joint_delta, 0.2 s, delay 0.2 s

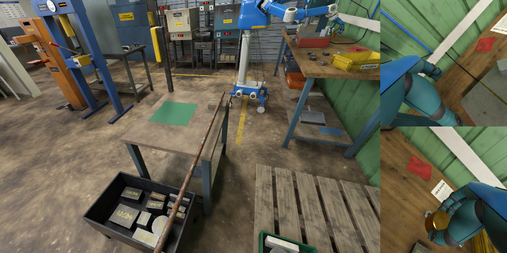R joints 54 54 -43 73 -119 59 -162, 729 -292 1034, 1 0 -100, 99 14 1, 37, tips 15 20 124, 22 72 126, 4 72 125. L joints 79 62 -44 107 70 -95 57, 590 166 1275, 0 0 -100, -100 0 0, 96, tips 15 12 123, 21 -106 124, 4 -106 125. Torso joints 705. Base. Camera 329 -2424 1364, -41 68 -61, 89 46 -8

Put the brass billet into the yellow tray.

R500502501503500501501485t500510498i500494499m500497499 L500501501502500499501500 B530382499
